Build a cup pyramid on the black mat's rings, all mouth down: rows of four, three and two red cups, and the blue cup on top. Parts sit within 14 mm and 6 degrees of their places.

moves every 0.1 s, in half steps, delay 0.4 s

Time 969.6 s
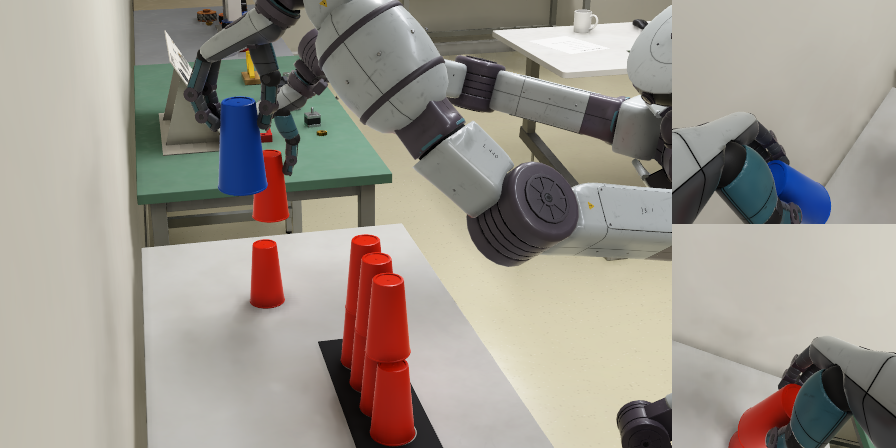C523 R465658703500600500400500504051t521520653i530591654m505591654e575637776 L464599593500600500598500480051t521480653i530409654m506409654e562623550

R557466408498488499500
R559468409498488499500
R559468409498486499500
R558468411501486498500e485468460
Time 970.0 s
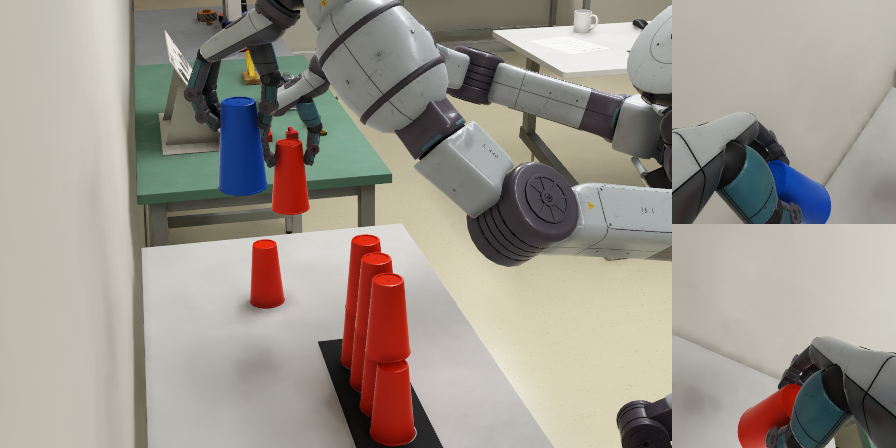C523 R477648685500600501400500496051t521520653i530591654m505591654e573631772 L464599593500600500598500480051t521480653i530409654m506409654e562623550

R557470408501486498500
R557470408500488500500
R557474406498488499500
R555478405498488499500
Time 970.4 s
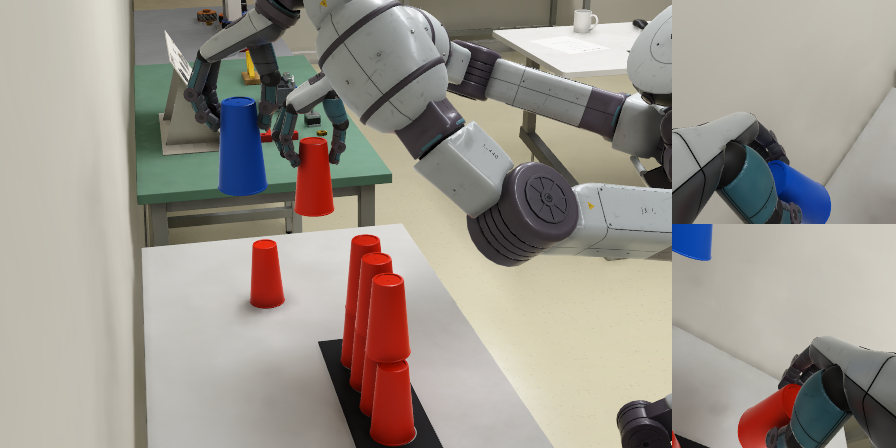C523 R489641666499600500401499486051t521520653i530591654m505591654e570627765 L464599593500600500598500480051t521480653i530409654m506409654e562623550

R551484403498488499500
R550490400500490500500
R545500397501490498500
R541506397500490500500
